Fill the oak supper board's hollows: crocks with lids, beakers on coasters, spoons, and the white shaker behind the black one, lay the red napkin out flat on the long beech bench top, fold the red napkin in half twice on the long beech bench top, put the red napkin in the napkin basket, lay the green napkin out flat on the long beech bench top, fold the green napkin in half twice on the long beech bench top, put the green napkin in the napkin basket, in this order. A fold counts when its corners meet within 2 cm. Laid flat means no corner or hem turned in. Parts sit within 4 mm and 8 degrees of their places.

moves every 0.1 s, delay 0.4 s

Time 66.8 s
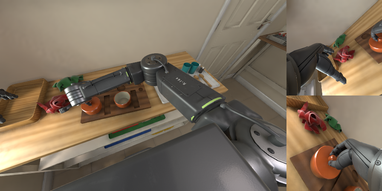C556 R426613314499600500441499581014t512524604i520549605m505551605r491536547l482535543e513559319 L383573284500600500536500407081t513510603i518411604m503410605r489410602l476412586e380557194 E480555

R502500500t503517495i498491497m499491496
Rt501505499i500497499m500497499
Rt500499500i500501500m500501500
Ri500501500m501502500
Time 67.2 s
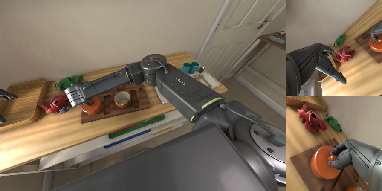C556 R426614314499600500441499581013t512524604i520549605m505551605r491536547l482535543e512559319 L383573284500600500536500407081t513510603i518411604m503410605r489410602l476412586e380557194 E480555

Rt499499500i499502500m500502500
Rt500498500i500502500m500502500
Ri500502500m500502500
hold
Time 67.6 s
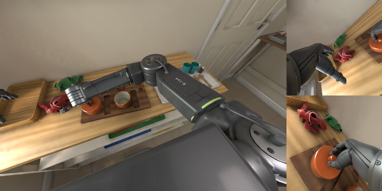C556 R426614314499600500441499581018t512522605i520551606m506553605r491536547l482535543e513559319 L383573284500600500536500407081t513510603i518411604m503410605r489410602l476412586e380557194 E480555

Rt500497500i500503500m500503500r500500501
Rt500491500i500510500m500508500l500499503
Rt500488499i500512500m500510500r500498505
Rt501489499m500507500r500499503l501498503
Rt500497500r500498504l501499504
Rt500503501r500498503
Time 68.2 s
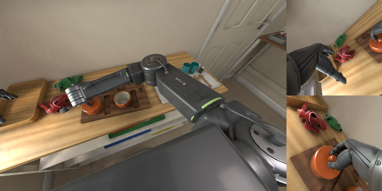C556 R426614314499600500441499581027t512518605i520556606m505558605r491536548l482535544e513559319 L383573284500600500536500407081t513510603i518411604m503410605r489410602l476412586e380557194 E480555

Rr500499503
Rt500503500l500500501
Rt500502500l500500501
Rr500501501
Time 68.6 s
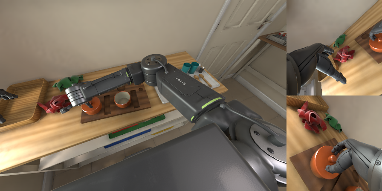C556 R426614314499600500441499581043t512510604i520565606m505565606r492533553l482533549e513559319 L383573284500600500536500407081t513510603i518411604m503410605r489410602l476412586e380557194 E480555

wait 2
R501493499
R502486499
R506476500
R514471502e510475508
R530475507e523464514
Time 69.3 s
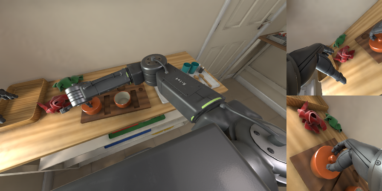C556 R426614314499600500441499581040t512513605i520565606m505565606r492534555l482533550e513559319 L383573284500600500536500407081t513510603i518411604m503410605r489410602l476412586e380557194 E480555

R546484511e536454517
R557492514e544457517
R562497516499500499500e551466516
R564498516e553468512
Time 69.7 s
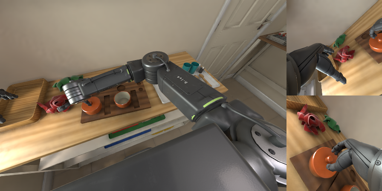C556 R428607315499600500441499580040t513513605i520565606m505565606r492534555l482533550e516552321 L383573284500600500536500407081t513510603i518411604m503410605r489410602l476412586e380557194 E480555

R565499515e556474509
R566499514e559481507
R566500513e562489504
R566500514499501499500e564494501
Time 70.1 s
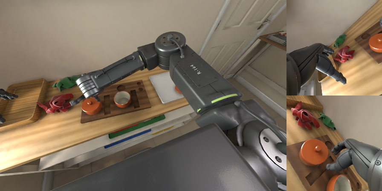C556 R444604319498600501440498580040t512513605i520565606m505565606r492534555l482533550e530541327 L383573284500600500536500407081t513510603i518411604m503410605r489410602l476412586e379558194 E480555

R565502516e564499497
R564503516500503499500e564501493
R563505516500504499500e561502489
R563505515500505499500e562504485
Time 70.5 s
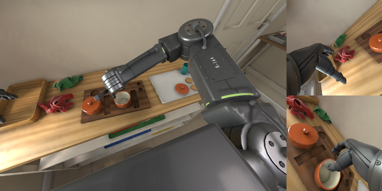C556 R464605325499600500440499580040t512513605i520565606m505565606r492534555l482533550e549536329 L383574284500600500536500407081t513510603i518411604m503410605r489410602l476412586e379558194 E480555

R562504516499506499500t500499500m500501500e562504482
R563504517500506499500e562506477
R564506517500506500500e561507472
R564506517500506500500
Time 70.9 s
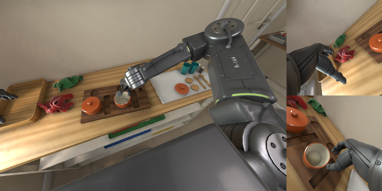C556 R483605330499600500443499582040t512513605i520565606m505565606r492534555l482533550e569536326 L383573284500600500536500407081t513510603i518411604m503410605r489410602l476412586e379557193 E480555

R563505516500506500500i500501500
R563505516499506499500
R562506516500506499500
R562506517500506499500
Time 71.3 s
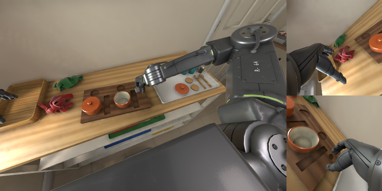C556 R502607336499600500448499585041t512513605i520565606m506566606r492534555l482533550e589538319 L383573284500600500536500407081t513510603i518411604m503410605r489410602l476412586e379558194 E480555

R562506517500506499500
R562506518500506499500
R563506518500506499500
R563507518500506500500
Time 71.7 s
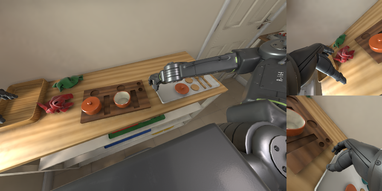C556 R521609342500600500453500588041t512513605i520566606m506566606r492534555l482533550e606543306 L382573284500600500536500407081t513510603i518411604m503410605r489410602l476412586e379558194 E480555

R562509518500505500500
R561515518500504500500
R559521518
R552525517501502499500
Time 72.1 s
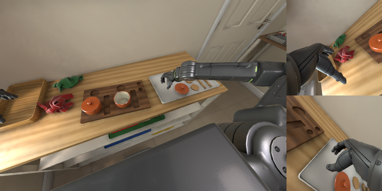C556 R540611348500600500459500591041t512513605i520566606m506566606r492534555l482533550e616548292 L382573284500600500536500407081t513510603i518411604m503410605r489410602l476412586e379557194 E480555

R543526514
R533522511
R524517508
R515511504
